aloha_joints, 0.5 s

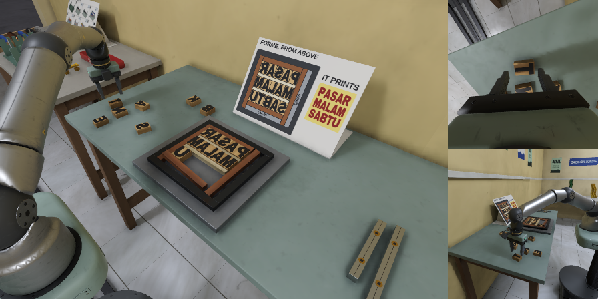R joints -46 63 7 45 -7 72 -25, 511 531 59, 0 0 -100, 97 -24 0, 62. Torso joints 485. Base. Camera 112 -468 587, 56 51 -66, 67 -74 -1
[-0.800, 1.096, 0.124, 0.788, -0.118, 1.262, -0.439, 0.56, 0.485, 0.000, 0.000, 0.000]

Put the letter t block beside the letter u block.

[-0.791, 1.123, 0.125, 0.807, -0.115, 1.212, -0.437, 0.56, 0.485, 0.000, 0.000, 0.000]
